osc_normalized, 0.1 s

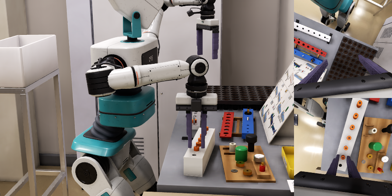R 427 -386 87, 0 1 -100, 98 19 0, 30. L 317 332 262, 0 0 -100, -66 75 0, 128. Base. Camera 739 -1769 615, -32 91 -25, 95 32 -3

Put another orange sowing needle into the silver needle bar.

[0.000, 0.000, -0.007, 0.000, 0.000, 0.000, 0.53, 0.000, 0.000, 0.000, 0.000, 0.000, 0.000, -1.00, 0.000, 0.000, 0.000]
